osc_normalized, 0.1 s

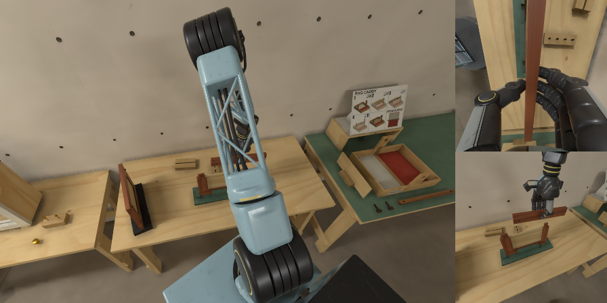R 563 -324 310, 9 2 -100, 90 -44 7, 13, tips 0 -21 175, 30 16 178, 0 16 178, -30 16 178. Camera 3 157 1179, 54 -39 -74, -59 -81 0

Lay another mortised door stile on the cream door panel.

[0.036, 0.080, -0.025, -0.014, 0.008, 0.017, 1.00, 0.000, 0.000, 0.000, 0.000, 0.000, 0.000, 0.000, 0.000, 0.000, 0.000, 0.000, 0.000]
